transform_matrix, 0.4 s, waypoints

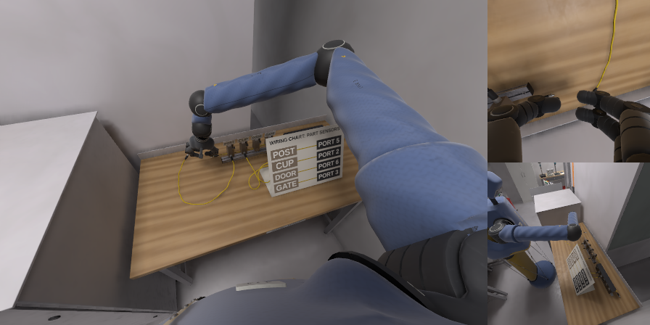R 803 23 124, 38 12 -92, 21 95 22, 24, tips 0 -24 158, 15 22 160, -15 22 160. Base. Head -15 48. Camera 134 -25 769, 64 -17 -75, -26 -97 0
matrix: -0.899 0.214 0.383 0.803 0.279 0.952 0.122 0.023 -0.339 0.217 -0.916 0.124; gripper: 0.024; thumb: 0.000 -0.024 0.158; index: 0.015 0.022 0.160; middle: -0.015 0.022 0.160
base: 0.000 0.000 0.000
head: -0.262 0.839

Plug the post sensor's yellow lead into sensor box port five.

matrix: -0.904 0.422 0.061 0.915 0.423 0.906 0.004 0.109 -0.054 0.030 -0.998 0.106
